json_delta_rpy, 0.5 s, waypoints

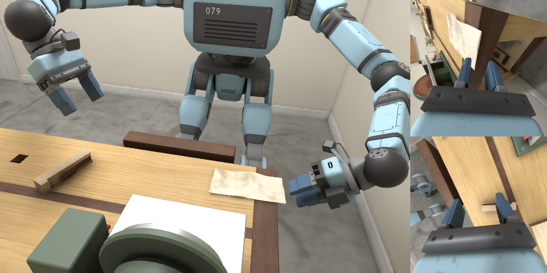R 761 -236 1051, 14 53 -84, 97 -26 0, 64. L 754 243 885, 2 -82 -58, -2 58 -82, 30. Camera 1216 106 1322, -81 -14 -57, -19 98 4

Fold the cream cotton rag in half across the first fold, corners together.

{"right": {"position": {"x": -0.4, "y": 0.2, "z": 0.3}, "rotation": {"roll": -0.5, "pitch": -0.3, "yaw": 0.3}}, "left": {"position": {"x": -2.4, "y": -30.9, "z": -3.7}, "rotation": {"roll": 0.0, "pitch": 0.0, "yaw": 0.6}, "grip": 0.17}}
